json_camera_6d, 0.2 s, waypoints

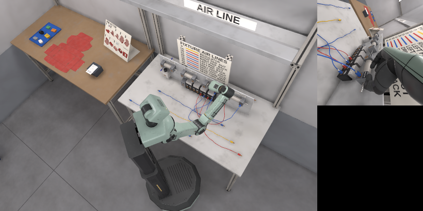R 464 -130 1958, 34 6 94, -78 -53 32, 12, tips 22 34 129, 23 78 130, 8 53 92, -13 48 80. Base. Camera 1925, -15 -49 -86
{"arm": {"position": [0.464, -0.130, 1.958], "rotation": [-0.521, 0.843, 0.133, -0.784, -0.534, 0.317], "gripper": 0.012, "thumb": [0.022, 0.034, 0.129], "index": [0.023, 0.078, 0.130], "middle": [0.008, 0.053, 0.092], "ring": [-0.013, 0.048, 0.080]}, "base": [0.000, 0.000, 0.000]}

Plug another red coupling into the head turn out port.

{"arm": {"position": [0.459, -0.148, 1.927], "rotation": [-0.521, 0.843, 0.132, -0.784, -0.534, 0.317], "gripper": 0.012, "thumb": [0.023, 0.034, 0.129], "index": [0.023, 0.078, 0.130], "middle": [0.008, 0.053, 0.089], "ring": [-0.013, 0.048, 0.080]}, "base": [0.000, 0.000, 0.000]}
